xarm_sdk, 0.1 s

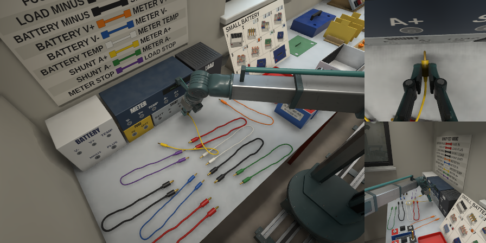R 530 -683 49, 0 -37 -93, -100 0 0, 11. Base. Camera 850 -234 700, -33 -51 -80, -79 61 -6
arm.set_servo_cartesian([529.6, -683.1, 49.0, 179.9, -22.0, -89.9])
arm.set_gripper_position(97)
base.move(0.0, 0.0, 0.0)

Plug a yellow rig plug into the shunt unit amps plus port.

arm.set_servo_cartesian([529.5, -683.0, 49.0, 179.9, -22.0, -89.9])
arm.set_gripper_position(0)
